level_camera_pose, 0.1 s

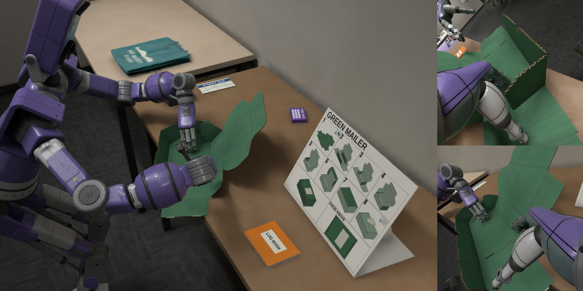R -150 917 1180, -59 67 45, 70 14 70, 96, tips 15 -12 123, 21 104 125, 4 106 126, -13 107 122. L -187 1020 1514, 5 100 2, -4 -2 100, 96, tips 15 12 123, 21 -106 124, 4 -106 125, -13 -107 121. Base. Camera 1818, -4 57 82, 100 7 0
R463729545441567545570514570096t500500500i500500500m500500500r500500500 L453755628505600502496498600096t500500500i500500500m500500500r500500500 B500500500

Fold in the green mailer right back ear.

R464729542440560553575519563096t500499500i500501500m501500500r500501500 L453756629504600505496495600096i500501500m499499500
